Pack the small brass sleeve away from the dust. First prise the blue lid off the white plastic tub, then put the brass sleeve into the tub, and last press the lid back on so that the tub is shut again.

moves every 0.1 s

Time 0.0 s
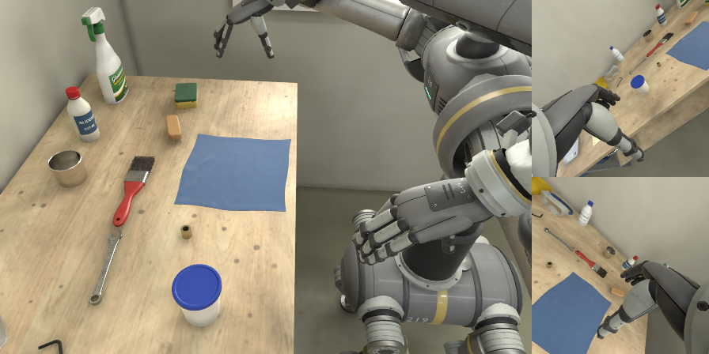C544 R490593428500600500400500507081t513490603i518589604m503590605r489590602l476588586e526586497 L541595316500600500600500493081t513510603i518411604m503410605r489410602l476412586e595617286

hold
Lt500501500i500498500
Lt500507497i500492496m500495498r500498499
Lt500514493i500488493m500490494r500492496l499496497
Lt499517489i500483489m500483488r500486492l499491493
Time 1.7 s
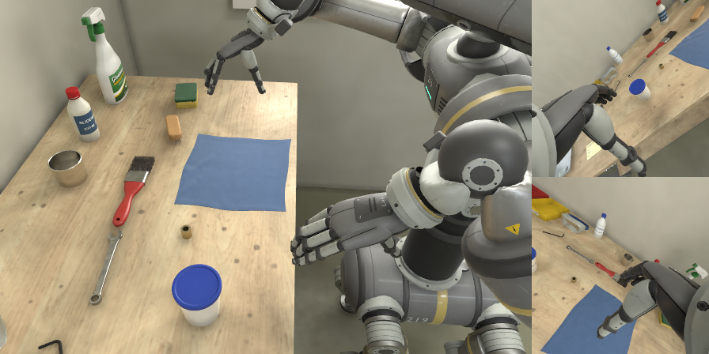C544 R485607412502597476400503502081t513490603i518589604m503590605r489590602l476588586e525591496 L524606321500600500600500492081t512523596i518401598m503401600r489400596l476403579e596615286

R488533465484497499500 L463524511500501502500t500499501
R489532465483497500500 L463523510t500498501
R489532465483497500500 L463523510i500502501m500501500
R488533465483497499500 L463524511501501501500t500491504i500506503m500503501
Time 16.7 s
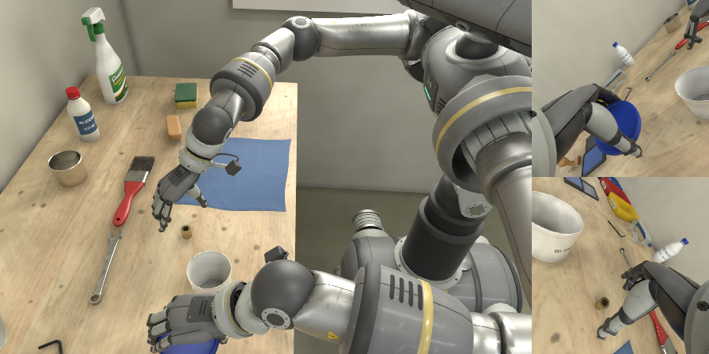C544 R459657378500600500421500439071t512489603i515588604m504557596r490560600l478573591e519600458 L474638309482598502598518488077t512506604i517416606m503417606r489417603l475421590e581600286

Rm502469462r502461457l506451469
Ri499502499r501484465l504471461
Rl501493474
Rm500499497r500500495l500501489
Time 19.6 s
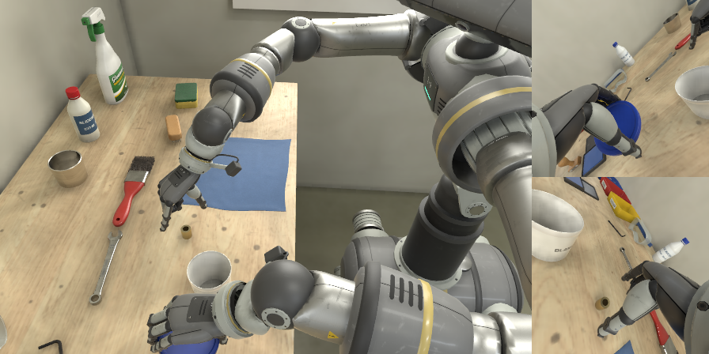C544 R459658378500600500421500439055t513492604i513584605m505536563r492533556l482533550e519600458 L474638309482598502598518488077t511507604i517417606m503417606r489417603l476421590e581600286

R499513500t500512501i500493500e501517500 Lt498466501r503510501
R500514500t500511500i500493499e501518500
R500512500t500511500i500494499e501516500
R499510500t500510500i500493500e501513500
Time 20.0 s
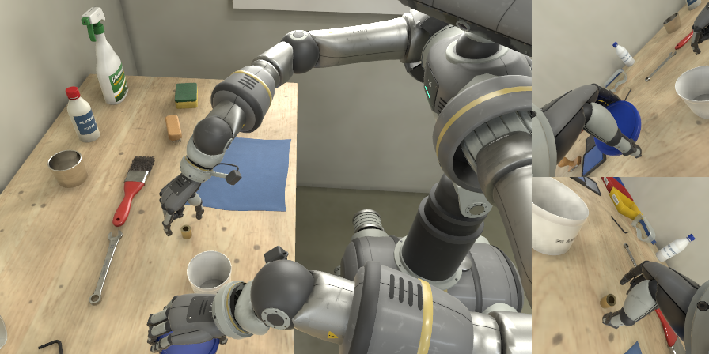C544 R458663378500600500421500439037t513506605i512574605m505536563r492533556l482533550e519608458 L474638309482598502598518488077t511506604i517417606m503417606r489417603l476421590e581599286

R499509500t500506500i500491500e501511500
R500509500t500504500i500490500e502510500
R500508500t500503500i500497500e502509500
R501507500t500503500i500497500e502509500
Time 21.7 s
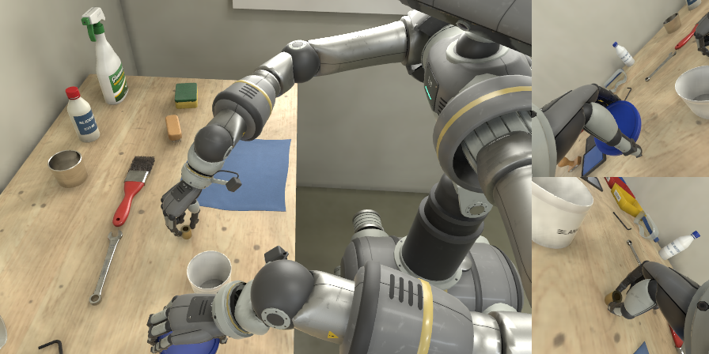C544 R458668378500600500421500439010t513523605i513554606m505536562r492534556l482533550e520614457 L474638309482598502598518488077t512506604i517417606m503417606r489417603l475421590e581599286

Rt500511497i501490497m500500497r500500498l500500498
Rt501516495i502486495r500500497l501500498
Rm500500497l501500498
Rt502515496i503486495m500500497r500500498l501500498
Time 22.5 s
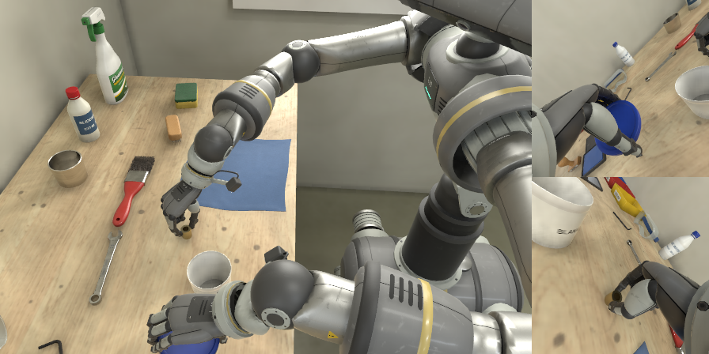C544 R458668378500600500421500439008t512524604i514552605m505537556r492533551l482533546e520614457 L474638309482598502598518488076t512506604i518418605m503417606r489417603l476421590e581599286

R501487499500499501500m500500498r500500498l500500498
R503477495500498501500
R506468489499497500500
R510463479499495500500m500501498r499501499l500501499
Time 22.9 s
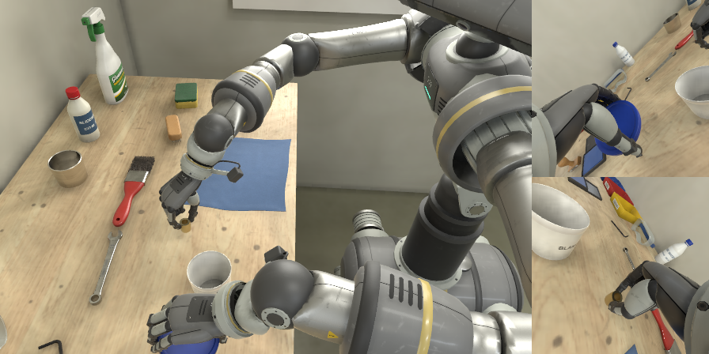C544 R459658375499600499423499436008t512524604i513552605m505537554r492533549l482533544e519609457 L474638309482598502598518488076t512506604i518418605m503417606r489417603l476421590e581599286

R514463472499494501500 Lt497466501i498511502r502511501
R516466469499494502500
R517472468499494501500
R517482465499495500500r500501499l500501500
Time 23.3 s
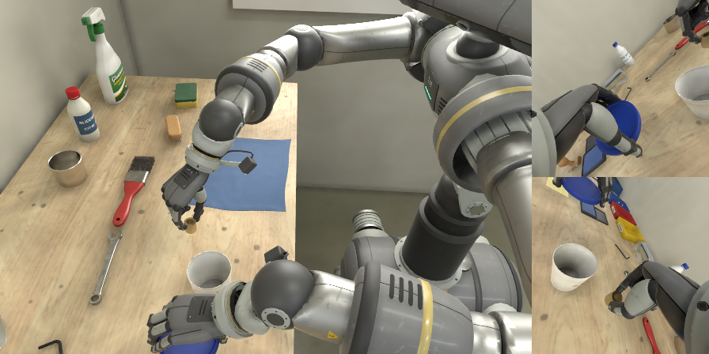C544 R466644362498600498429497430009t512524604i513552605m505538552r491534548l482534543e520601450 L474638309482598502598518488076t512506604i517417606m503417606r489417603l476421590e581599286

R518493463
R518501463500499501500
R517504466
R513504475
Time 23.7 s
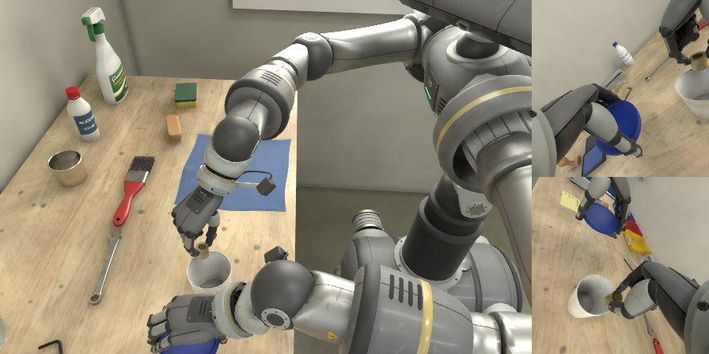C544 R474643346497600498431496428009t512524604i513552605m505538552r492535548l482535543e524601436 L474638309483598502598518488076t512506604i517417606m503417606r489417603l476421590e581599286

R508503485
R503502493
R501500498
Lt496466501r503510501
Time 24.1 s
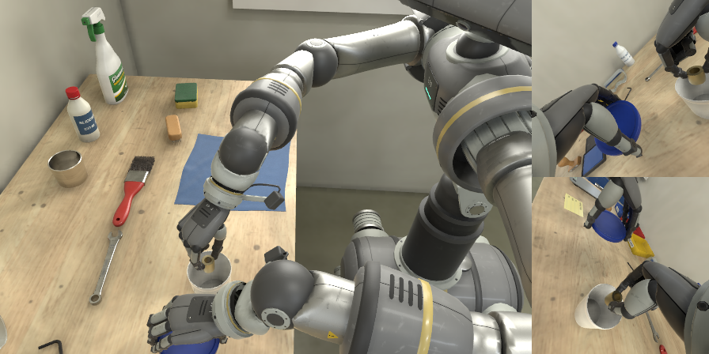C544 R476644342497600498431496428009t512524604i513552605m505538552r492535548l482535543e525601432 L474638309482598502598518488076t512506604i517417606m503417606r489417603l476421590e581599286

hold
R500501500
R500505500
R500510500
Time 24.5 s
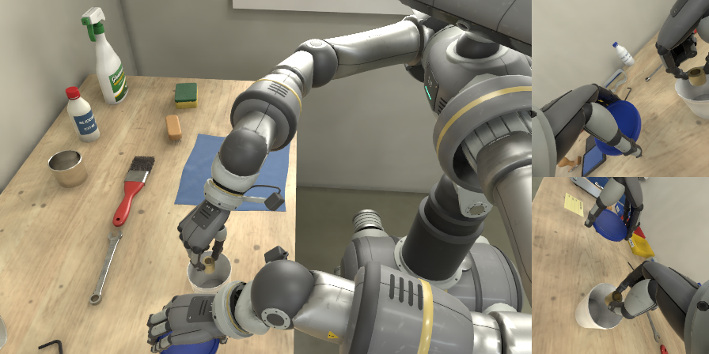C544 R476645342497600497431496428009t512524604i513552605m505538552r492535548l482535543e525601433 L474638309482598502598518488076t512506604i517417606m503417606r489417603l476421590e581599286

R500516500
R500521500
R500522500
R500519500
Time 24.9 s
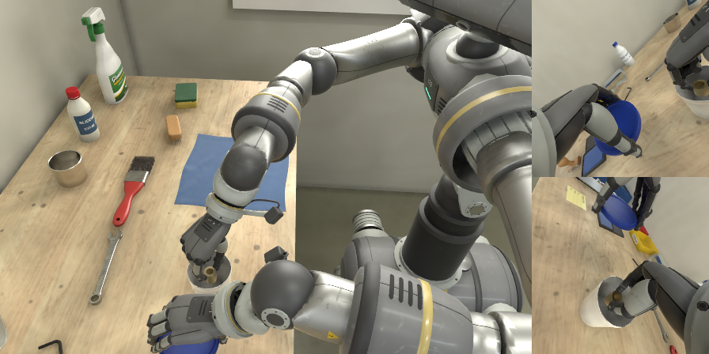C544 R476654342497600497431496428009t512524604i513552605m505538552r492535548l482535543e526606432 L474638309483598502598518488076t512506604i517417606m503417606r489417603l476421590e581599286

R500515500
R500510500
R500506500
hold
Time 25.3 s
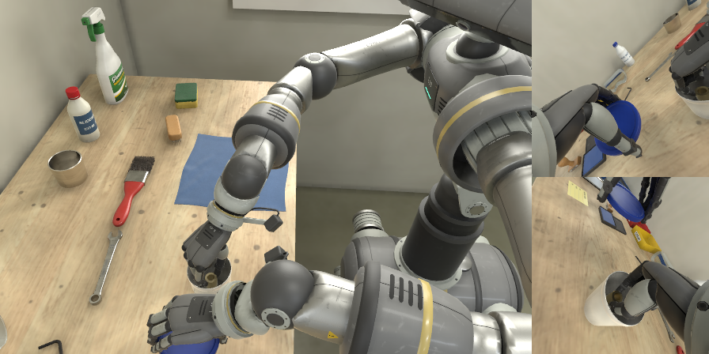C544 R476658342497600497431496428009t512524604i513552605m505538552r492535548l482535543e526608432 L474638309482598502598518488076t512506604i517417606m503417606r489417603l476421590e581599286

hold
hold
Rt501508498i501493498 L500500501503500500500
Rt499500500i500499500 L500500502506501499500
Rt500499500i500501500 L500500503508502498500
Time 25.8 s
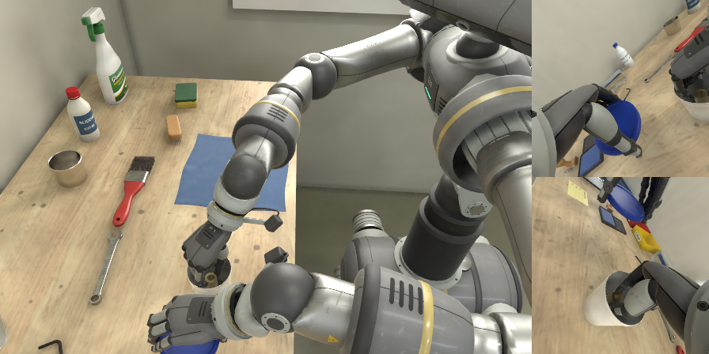C544 R476658342497600497431496428010t512523604i513553605m505538552r492535548l482535543e526608432 L474638309483598506598518488076t512506604i517417606m503417606r489417603l476421590e581599286

L499500504510502498500
Rt501500500i500501500 L500500503510501498500
Rt500499500 L500500502507501499500
Rt500495500i500505500
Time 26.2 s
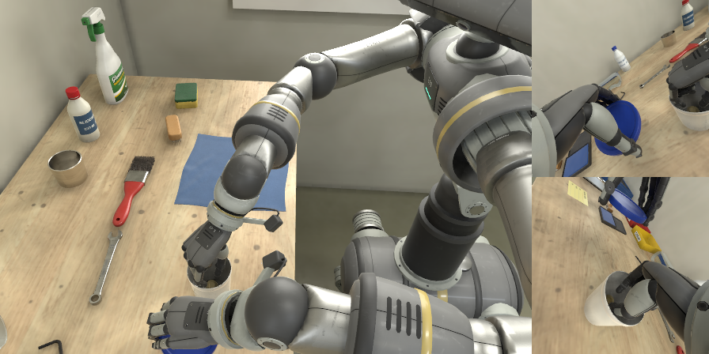C544 R476658342497600497431496428012t512522605i513555605m505538552r492535548l482535543e526608432 L474638311486597520598517488076t512506604i517417606m503417606r489417603l476421590e580599286

Rt500496500m500500502r500500503l500499503 L500500500501500500500
Ri500505500m500498506r500499503
Ri499506500m500498507r500499506l501498503
Rt500496500i499507500m500500506l501498503
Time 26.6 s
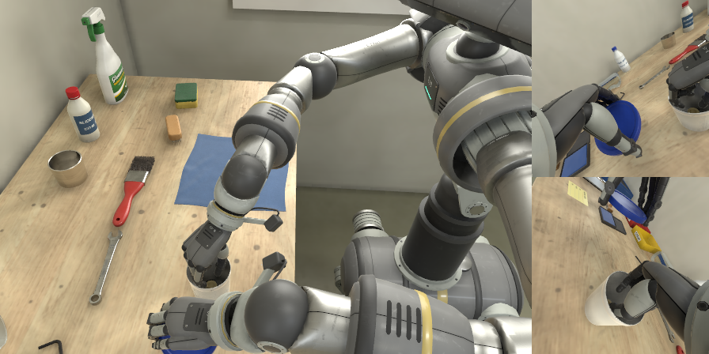C544 R476658342497600497431496428011t513522604i513556605m505536558r492534551l482533546e526608432 L474638311486597521598517488076t512506604i517417606m503417606r489417603l476421590e580599286

Rt500498500i499505500m500501504r500500504l500499504
Rt500503501i500498501m500501503l500500503 L500500501
Rt500503501 L500501503
Rt500503500i500496500 L500501504
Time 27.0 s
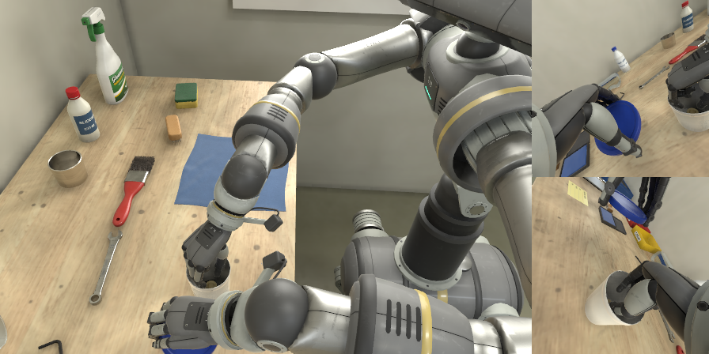C544 R476658342497600497431496428010t513524605i513556606m506537562r492534555l482532550e526608432 L474638311486597521598517488076t512506604i517417606m503417606r489417603l476421590e580599286

Rt500505499i500495499 L501500504500500499500
R500496500t500501500i500498500 L501499503
R500491500 L500499503
R500482500 L500500503
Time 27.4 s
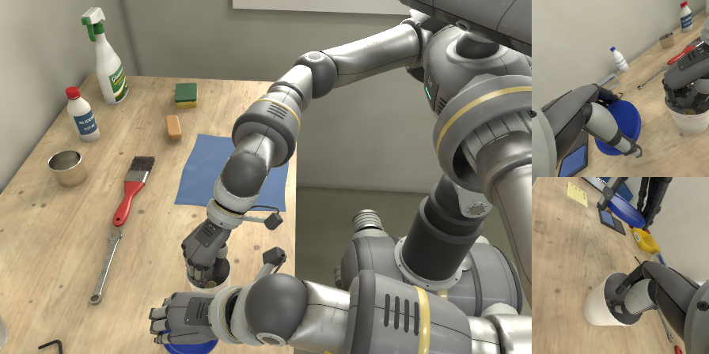C544 R476656342497600497431496428005t513527605i513552606m506537562r492534555l482533550e526607432 L475638313487597521598516488076t512506604i517417606m503417606r489417603l476421590e580599286

R500472500 L500500504
R501467503 L500500504
R503469509 L500500504
R507476521 L501501506
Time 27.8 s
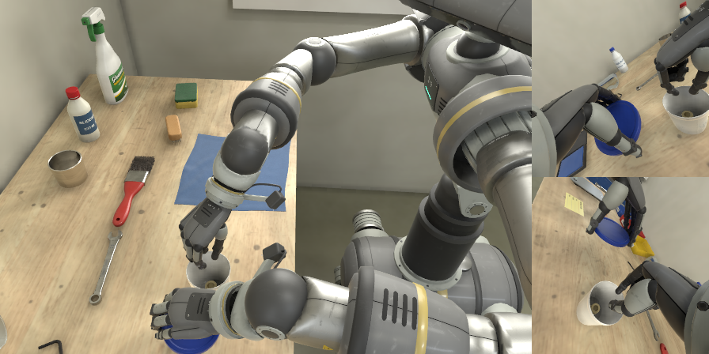C544 R477643344497600497431496428006t513526605i513552606m506537562r492534555l482533550e524600435 L475638315487597521598516488076t512506604i517417606m503417606r489417603l476421590e580598286

R511485535e486493544 L501502510
R514491544 L502504520t495466501l503503501
R515494546 L503507531
R514495543 L503509536
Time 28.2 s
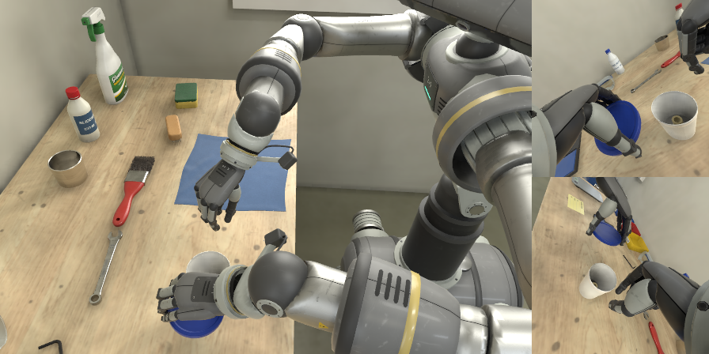C544 R482638361497600497431496428006t513526605i513552606m506537562r492534555l482533550e519597456 L475640323487597520598516488077t511507604i517418606m503417606r489417603l476421590e578598286

R513495539 L504509538
R510496529 L503508531
R506498519 L502505521
R503499509 L501503510
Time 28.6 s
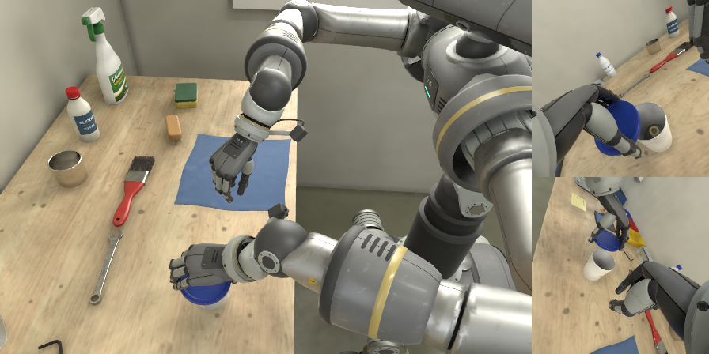C544 R487636374497600497431496428006t513526605i513552606m506537562r492534555l482533550e519596471 L477643336487597520598516488077t511507604i517418606m503417606r489417603l476421590e574594287

L500501504
R500500500 L500500501t498466501l501503501
hold
L500500500
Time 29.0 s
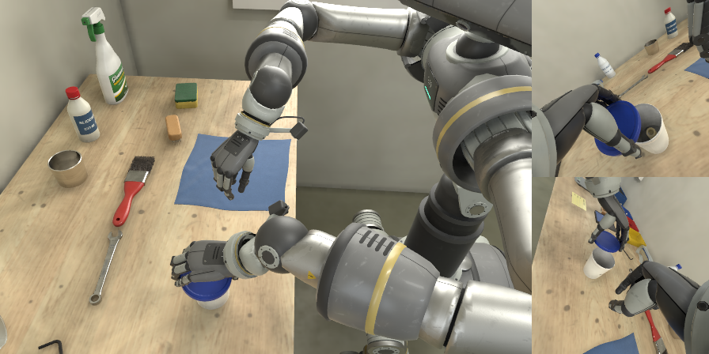C544 R487636375497600497431496428006t513526605i513552606m506537562r492534555l482533550e519596471 L477643338487597521598516488077t511507604i517418606m503417606r489417603l476422590e574594288

R501500500 Ll502501500
hold
hold
L500500501
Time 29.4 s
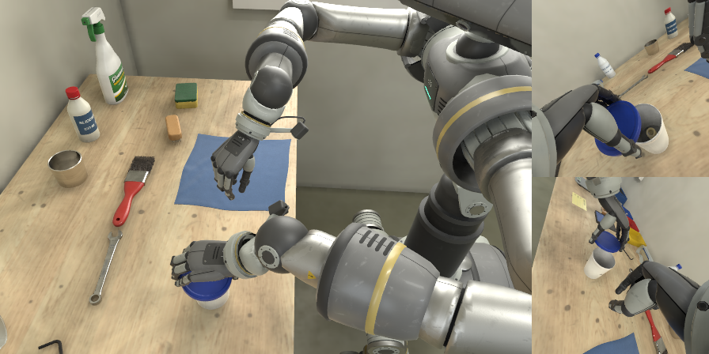C544 R487636375497600497431496428006t513526605i513552606m506537562r492534555l482533550e519596471 L477643338487597521598516489076t511507604i517418606m503417606r489417603l476422590e574594288

L500503505499500501500e498503501
L501505510498500501500
L502509516497500500500
L501510519496499501500
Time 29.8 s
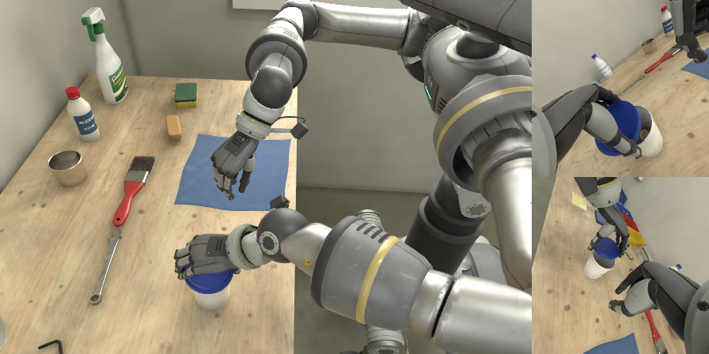C544 R487636375497600497431496428006t513526605i513552606m506537562r492534555l482533550e519595471 L477646343486597517598516488076t511507604i517418606m503417606r489417603l476422590e571594288

L501511515497499501500t499466501l501501501
L500511509498500500500
R500500500 L499509504
L498506501
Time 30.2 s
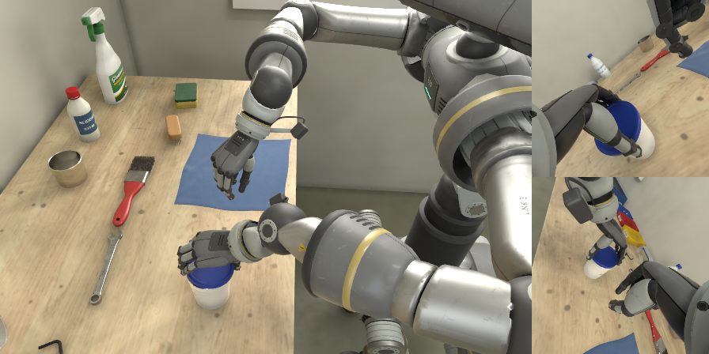C544 R487636375497600497431496428006t513526605i513552606m506537562r492534555l482533550e519595471 L477650346485598514598517488076t512506604i517418606m503417606r489417603l476421590e567592290

L497503500
L497502500500500499500
L498502500500500496500
L498502500499500494500
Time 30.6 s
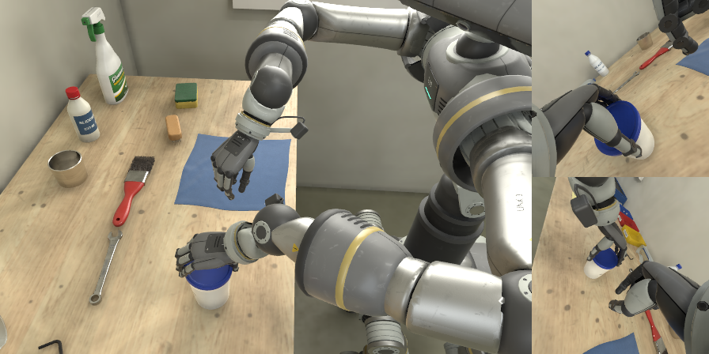C544 R487636375497600497431496428006t513526605i513552606m506537562r492534555l482533550e519596472 L476651346489598514598513488076t512506604i517418606m503417606r489417603l476421590e565591291

L498502500499500494500
L499503501499500494500
L500503500499500495500
L499503500500500496500
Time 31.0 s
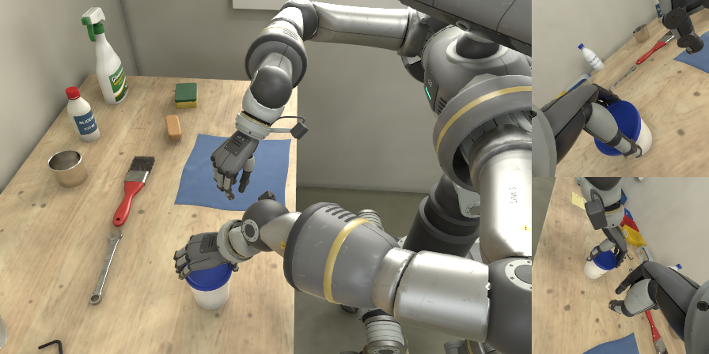C544 R487636375497600497431496428006t513526605i513552606m506537562r492534555l482533550e519596472 L476652346497599513599504488076t512506604i517418606m503417606r489417603l476421590e562589293

L499505500
L500507500
L501510499499500499500
L500512499
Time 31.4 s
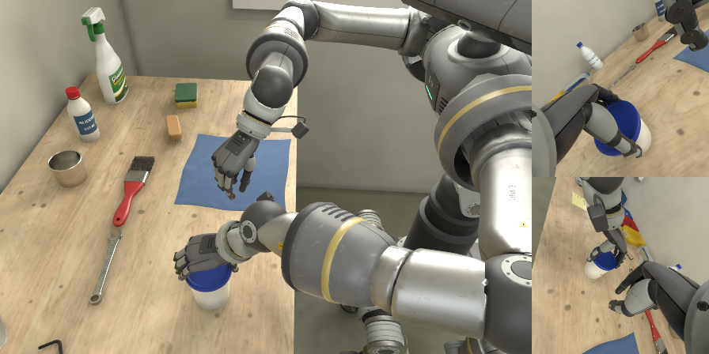C544 R487636375497600497431496428006t513526605i513552606m506537562r492534555l482533550e519595472 L476653346498599513599504488076t512507604i517418606m503418606r489418603l476421590e561588293

L500511500
L501510499t502459501i500519502m501512499r500502500l501500500
L501505499
L501500499
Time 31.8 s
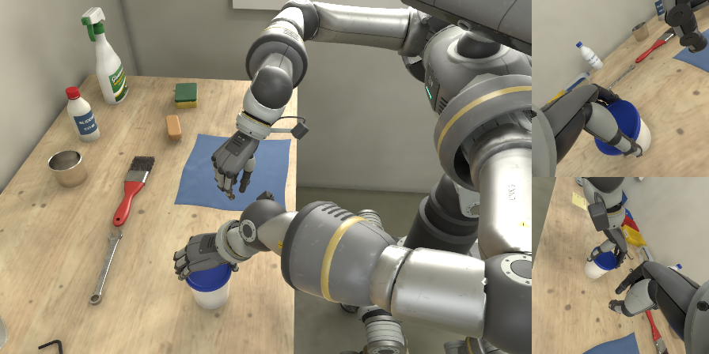C544 R487636375497600497431496428006t513526605i513552606m506537562r492534555l482533550e519596472 L476653346498599513599503488076t513506605i519418606m503417606r488416603l476420590e561588293

L500497499
L500494500t500462500m500515499r502505501l501502501
L500494500
L500496500
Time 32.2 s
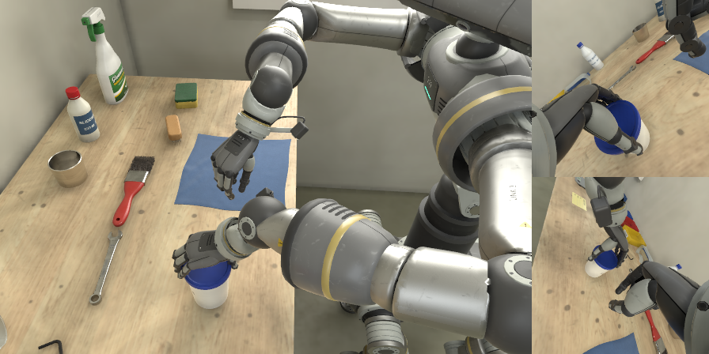C544 R487636375497600497431496428006t513526605i513552606m506537562r492534555l482533550e519595472 L476651346499599513599503488075t514505605i519418606m503416606r489415603l476420590e561588293

hold
Lt498463500m501516499
hold
hold
L500501500501500500500
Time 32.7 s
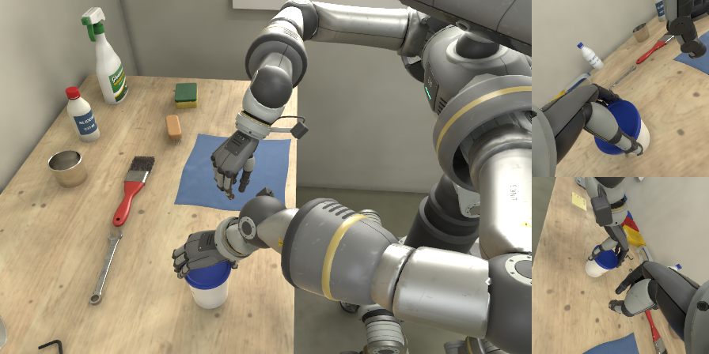C544 R487636375497600497431496428006t513526605i513552606m506537562r492534555l482533550e519595472 L476651346499599513599503488075t514505605i519418606m503416606r489415603l476420590e561587293

L500503500t497463500i497520502l502503501
L500505500501500499500
L500504500502500499500
L500502500t496463500l502502501
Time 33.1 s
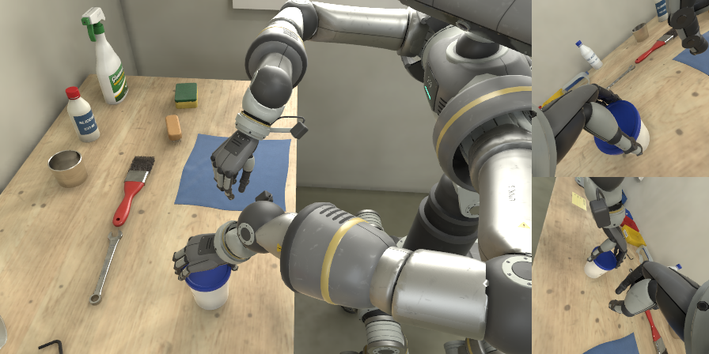C544 R487636375497600497431496428006t513526605i513552606m506537562r492534555l482533550e519595472 L476653346500599515599502488076t513505605i519417606m503416606r489415603l476420590e561588293

hold
hold
Lt498474502i498514502m501511500r502504500l501502501
Lt500492501i500504501m500503500r501501500l500501500
Lt501500500i500499500m500499500r500499500l500499500
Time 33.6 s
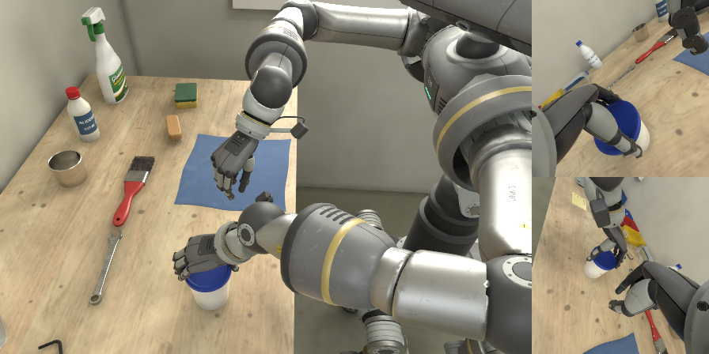C544 R487636375497600497431496428006t513526605i513552606m506537562r492534555l482533550e519595472 L476653346500599515599502488078t512507604i519417606m503416606r489415602l476420590e561588293

hold
Lt500499500m500499500r500499500l500498499
Lt500499500i500501500m500499500r500499500l500498499
Lt499503498i500499499m500496500r500496500l500497499
Lt500508495i499490495m500489496r500490496l500491495
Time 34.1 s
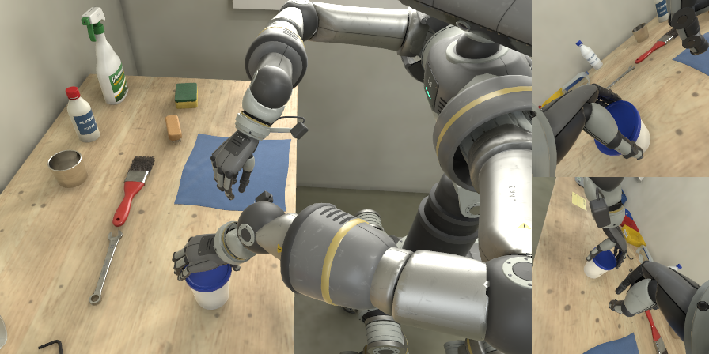C544 R487636375497600497431496428006t513526605i513552606m506537562r492534555l482533550e519596472 L476653346500599515599502488081t513510603i519414605m503412606r489411602l476418589e561588293

Lt500513493i499486493m500488495r501490496l500486491
Lt498510495i499490495m500492495r501492495l501490493
Lt500505498l501493495
Lt501500500l500496497
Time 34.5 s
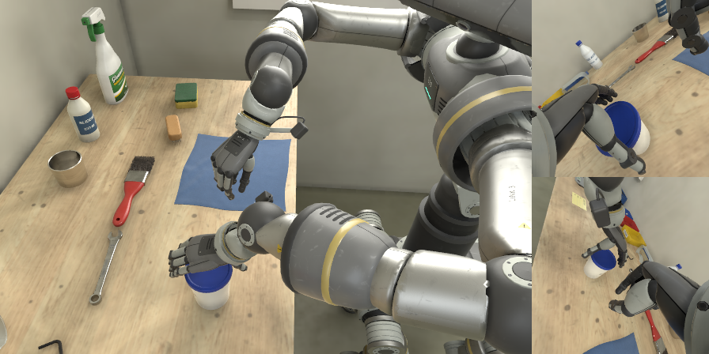C544 R487636375497600497431496428006t513526605i513552606m506537562r492534555l482533550e519595472 L476653346500599515599502488081t512521597i518402599m503402600r489402597l476405581e561588293

L500499500t501498501
L500494500
L500487500
L500476499
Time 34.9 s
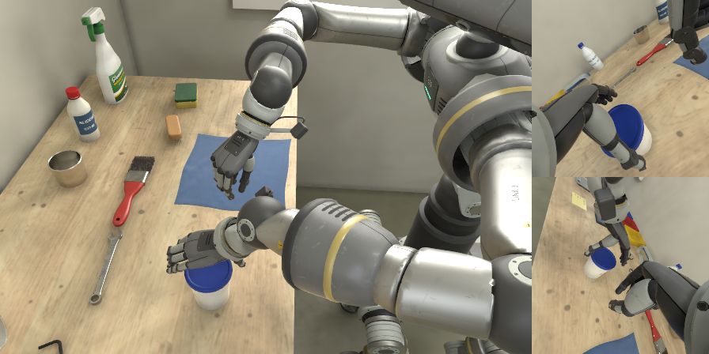C544 R487636375497600497431496428006t513526605i513552606m506537562r492534555l482533550e519596472 L476649346500599515599502488081t513519598i518402599m503402600r489402597l476404580e562587293

L501468497
L505464489e516502493
L508465481
L510470475
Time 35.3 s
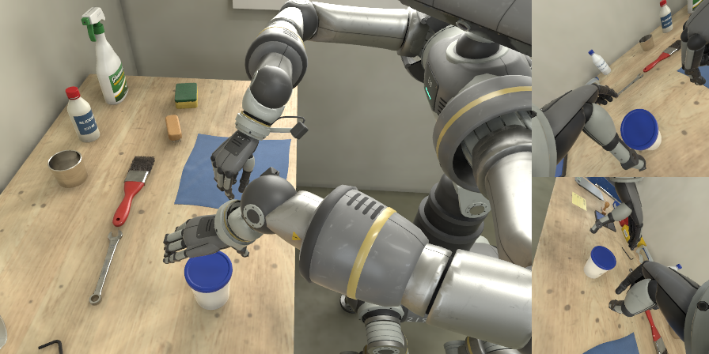C544 R487636375497600497431496428006t513526605i513552606m506537562r492534555l482533550e519596472 L478633340499599515599502488081t513519598i518402599m503402600r489401597l476404580e568588290

L510475476
L508482483
L504489489
L501496495
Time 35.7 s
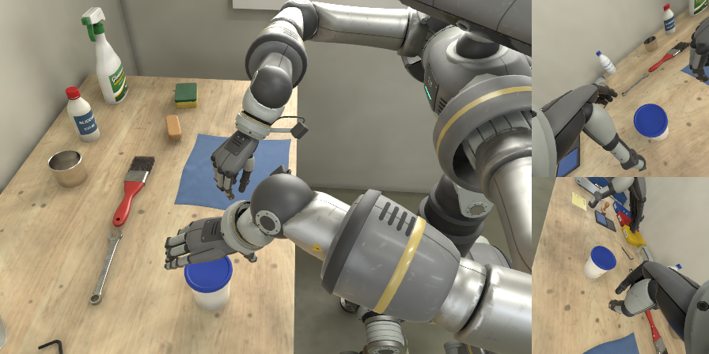C544 R487636375497600497431496428006t513526605i513552606m506537562r492534555l482533550e519596472 L481627333500599515599502488081t513519598i518402599m503402600r489401597l476404580e574591288

hold
L500500500
hold
hold
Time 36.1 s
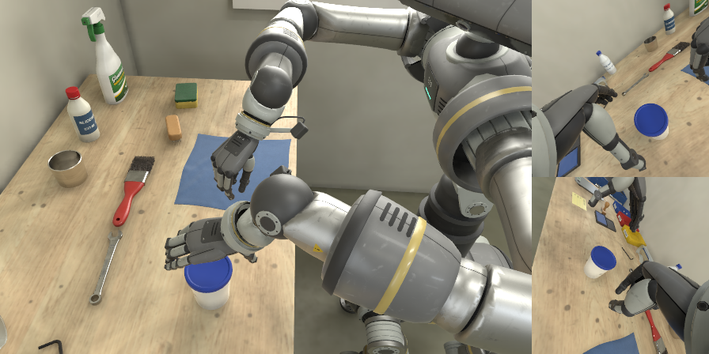C544 R487636375497600497431496428006t513526605i513552606m506537562r492534555l482533550e519596472 L481627333500599515599502488081t513519598i518402599m503402600r489401597l476404580e574591288

hold
hold
hold
hold
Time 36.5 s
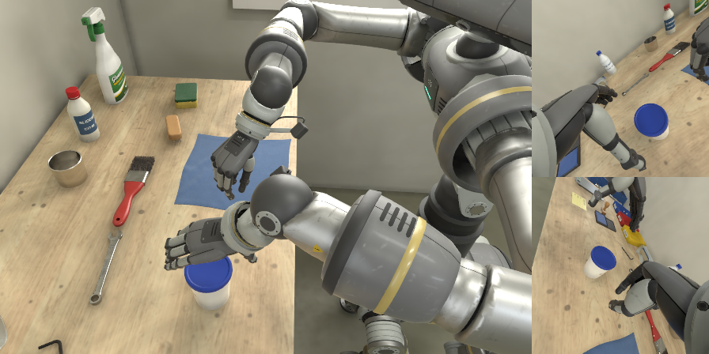C544 R487636375497600497431496428006t513526605i513552606m506537562r492534555l482533550e519596472 L481627333500599515599502488081t513519598i518402599m503402600r489401597l476404580e574591288

done
